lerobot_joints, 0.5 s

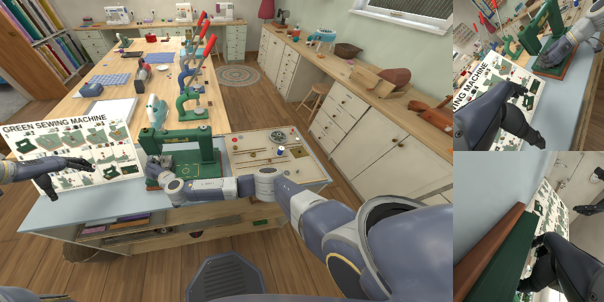R joints -9 49 -83 67 -28 -44 12, 558 195 67, 93 -10 -35, 12 99 2, 52, tips 15 1 125, 15 92 126, 6 45 63, -10 43 56, -22 41 51. L joints 79 60 -53 85 81 -93 -45, 448 436 174, 0 0 -100, -79 62 0, 96, tips 15 12 123, 21 -106 124, 4 -106 125, -13 -107 122, -28 -104 102. Torso joints 648. Base. Head -11 50. Camera 109 -13 625, 63 -13 -76, -20 -98 0
{"right_j1.pos": -9.1, "right_j2.pos": 49.3, "right_j3.pos": -83.1, "right_j4.pos": 67.4, "right_j5.pos": -27.8, "right_j6.pos": -44.4, "right_j7.pos": 11.5, "right_grip.pos": 54, "right_thumb_x.pos": 15.1, "right_thumb_y.pos": 0.9, "right_thumb_z.pos": 124.6, "right_index_x.pos": 15.1, "right_index_y.pos": 92.0, "right_index_z.pos": 125.7, "right_middle_x.pos": 6.2, "right_middle_y.pos": 44.5, "right_middle_z.pos": 63.1, "right_ring_x.pos": -9.8, "right_ring_y.pos": 42.9, "right_ring_z.pos": 55.7, "right_little_x.pos": -21.5, "right_little_y.pos": 41.5, "right_little_z.pos": 51.1, "left_j1.pos": 79.5, "left_j2.pos": 60.4, "left_j3.pos": -53.0, "left_j4.pos": 84.5, "left_j5.pos": 80.8, "left_j6.pos": -93.2, "left_j7.pos": -44.9, "left_grip.pos": 100, "left_thumb_x.pos": 15.0, "left_thumb_y.pos": 12.0, "left_thumb_z.pos": 123.1, "left_index_x.pos": 21.1, "left_index_y.pos": -105.7, "left_index_z.pos": 124.2, "left_middle_x.pos": 4.0, "left_middle_y.pos": -106.2, "left_middle_z.pos": 125.3, "left_ring_x.pos": -12.5, "left_ring_y.pos": -106.9, "left_ring_z.pos": 121.5, "left_little_x.pos": -28.1, "left_little_y.pos": -104.4, "left_little_z.pos": 102.2, "t1.pos": 647.9, "forward.pos": 0.0, "left.pos": 0.0, "turn_left.pos": 0.0, "pan.pos": -11.4, "tilt.pos": 49.8}

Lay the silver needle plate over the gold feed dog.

{"right_j1.pos": -9.2, "right_j2.pos": 49.0, "right_j3.pos": -83.1, "right_j4.pos": 67.1, "right_j5.pos": -28.3, "right_j6.pos": -44.1, "right_j7.pos": 11.9, "right_grip.pos": 39, "right_thumb_x.pos": 14.8, "right_thumb_y.pos": 23.0, "right_thumb_z.pos": 124.7, "right_index_x.pos": 15.9, "right_index_y.pos": 70.5, "right_index_z.pos": 125.5, "right_middle_x.pos": 6.2, "right_middle_y.pos": 44.6, "right_middle_z.pos": 63.1, "right_ring_x.pos": -10.0, "right_ring_y.pos": 42.3, "right_ring_z.pos": 56.0, "right_little_x.pos": -21.0, "right_little_y.pos": 41.0, "right_little_z.pos": 51.5, "left_j1.pos": 79.5, "left_j2.pos": 60.4, "left_j3.pos": -53.0, "left_j4.pos": 84.5, "left_j5.pos": 80.8, "left_j6.pos": -93.2, "left_j7.pos": -44.9, "left_grip.pos": 100, "left_thumb_x.pos": 15.0, "left_thumb_y.pos": 12.0, "left_thumb_z.pos": 123.1, "left_index_x.pos": 21.1, "left_index_y.pos": -105.7, "left_index_z.pos": 124.2, "left_middle_x.pos": 4.0, "left_middle_y.pos": -106.2, "left_middle_z.pos": 125.3, "left_ring_x.pos": -12.6, "left_ring_y.pos": -106.9, "left_ring_z.pos": 121.5, "left_little_x.pos": -28.2, "left_little_y.pos": -104.4, "left_little_z.pos": 102.2, "t1.pos": 647.9, "forward.pos": 0.1, "left.pos": 0.1, "turn_left.pos": 0.0, "pan.pos": -11.4, "tilt.pos": 49.8}
